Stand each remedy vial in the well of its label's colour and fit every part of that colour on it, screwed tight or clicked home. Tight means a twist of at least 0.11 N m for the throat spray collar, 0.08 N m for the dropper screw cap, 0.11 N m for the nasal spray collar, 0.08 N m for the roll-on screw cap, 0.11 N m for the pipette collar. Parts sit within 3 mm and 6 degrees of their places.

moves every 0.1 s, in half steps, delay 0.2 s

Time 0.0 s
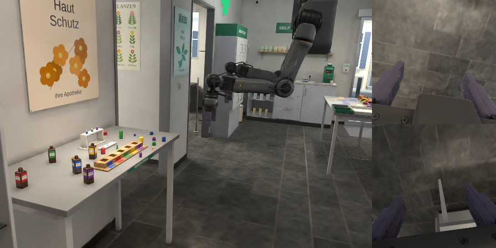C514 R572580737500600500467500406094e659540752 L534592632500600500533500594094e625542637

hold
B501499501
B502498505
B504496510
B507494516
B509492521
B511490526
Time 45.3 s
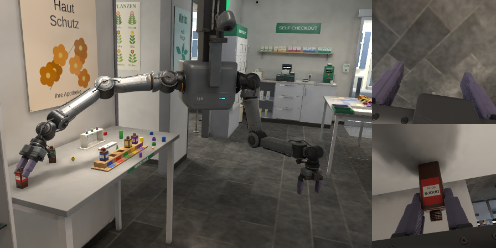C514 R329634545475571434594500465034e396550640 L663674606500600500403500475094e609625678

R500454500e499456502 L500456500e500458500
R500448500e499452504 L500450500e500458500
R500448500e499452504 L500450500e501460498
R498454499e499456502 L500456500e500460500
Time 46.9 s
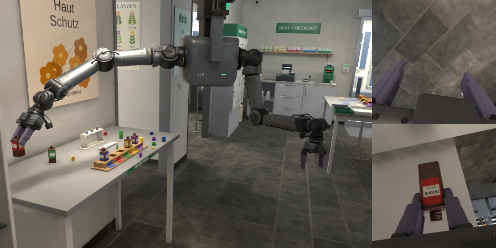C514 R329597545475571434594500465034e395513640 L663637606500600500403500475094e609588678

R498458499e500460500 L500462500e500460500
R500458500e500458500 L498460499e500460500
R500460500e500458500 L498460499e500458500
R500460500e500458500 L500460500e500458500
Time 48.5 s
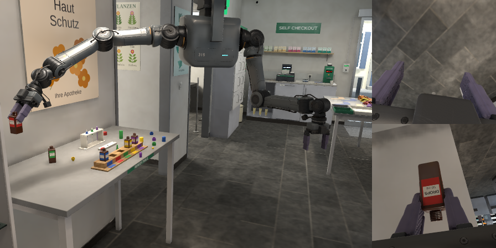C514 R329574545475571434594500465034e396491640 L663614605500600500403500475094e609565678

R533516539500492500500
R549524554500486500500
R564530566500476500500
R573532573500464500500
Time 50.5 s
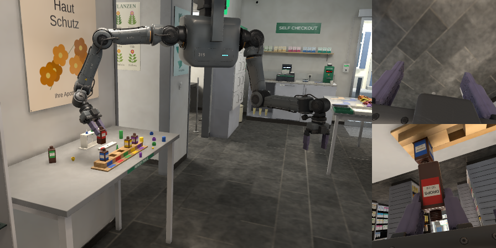C514 R398608619562571465549500587034e393490648 L663614605500600500403500475094e609565678

R522552525500490500500
R509534511e510536495
R501514502
hold
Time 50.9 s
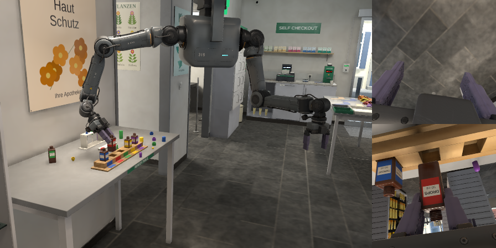C514 R407622630567571476534500594034e395502647 L663614606500600500403500475094e609565678

R498500501
hold
hold
R500502500
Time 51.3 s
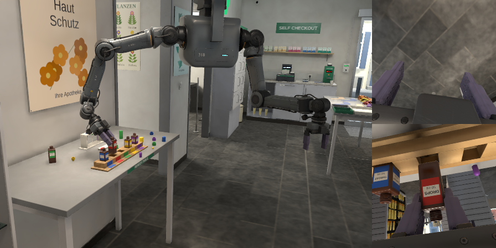C514 R407623630566571476534500594034e396503647 L663614605500600500403500475094e609565678

R500504500
R500508500
R500512500
R500518500
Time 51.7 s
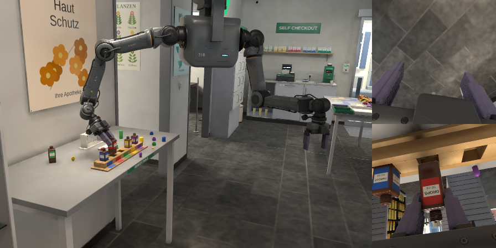C514 R407623630566571476534500594034e396504647 L663614605500600500403500475094e609565678

R498524499
R500528500
R499528502
R498520499
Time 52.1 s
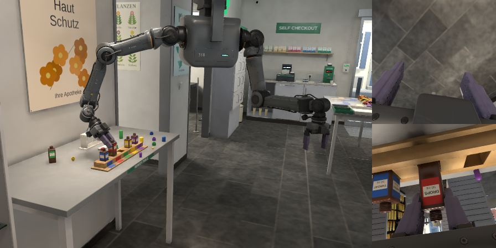C514 R407627629567570476534500594034e397509648 L663614605500600500403500475094e609565678

R498514499
hold
hold
hold
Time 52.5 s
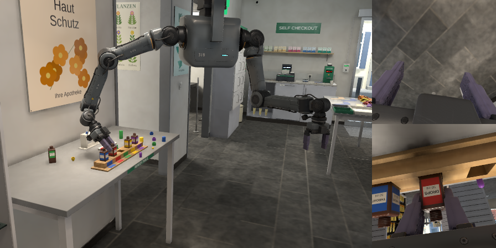C514 R407632630567571476534500594034e399515649 L663614605500600500403500475094e609565678

R498502501500500500515
R498502501500500500513
hold
hold
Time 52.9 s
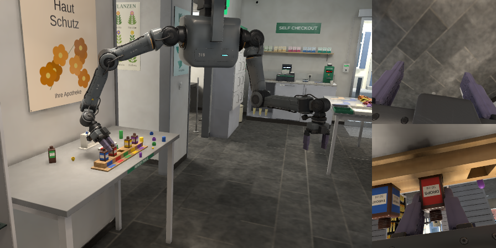C514 R407632630567570475535500594034e399516649 L663614605500600500403500475094e609565678

hold
hold
R501492498499500502505
R500480500
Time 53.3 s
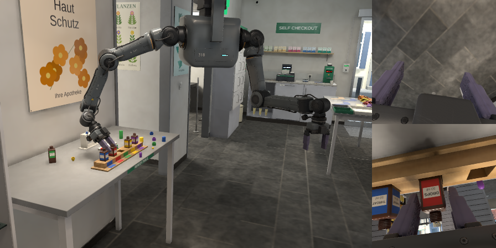C514 R407633630567570476534500594047e399516649 L663614605500600500403500475094e609565678

R498464499
R496450501502498501500
R476450497502494507500
R445462495506488516500
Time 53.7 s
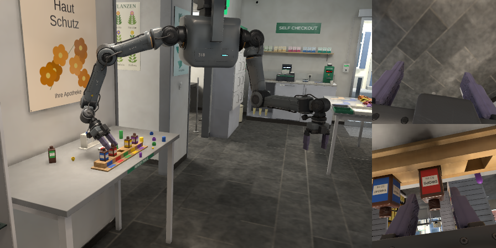C514 R407627630566571476534500594052e397510648 L663614605500600500403500475094e609565678

R426480495509480527500
R420494496510474536500
R420500498509470542500
R413502498507468548500
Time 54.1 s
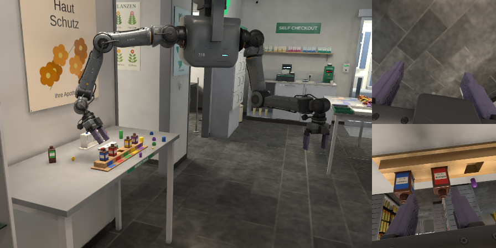C514 R394620629556582486524501597052e394494647 L663614605500600500403500475094e609565678

R407500496505466549500
R404500493502466551500
R405500491500466552500
R405500489495466553500
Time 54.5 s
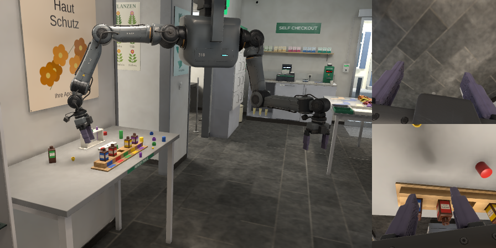C514 R373620628521598500496501600052e393484648 L663614605500600500403500475094e609565678

R404498487491466552500
R403496484488466551500
R403496482484466547500
R407500484484472541500
